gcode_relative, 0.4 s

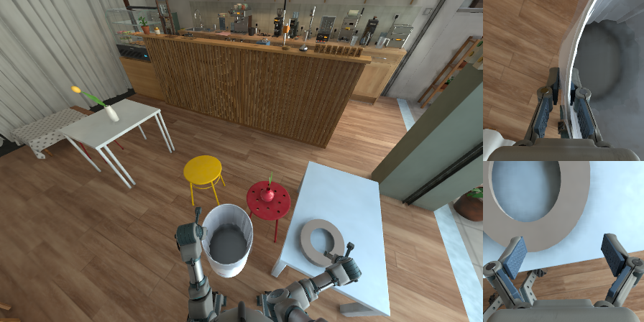R 350 -499 607, 35 -26 -90, -57 -82 1, 96. L 426 183 780, 37 -4 -93, -6 -100 2, 11. Base. Head 0 46. Camera 117 -5 1600, 69 0 -72, 0 -100 0

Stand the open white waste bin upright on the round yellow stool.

T2 G91 G1 X0.1 Y0.3 Z-0.1 A0.0 B0.0 C0.0 S0.0
M100 (base) 71.2 96.6 -6.4
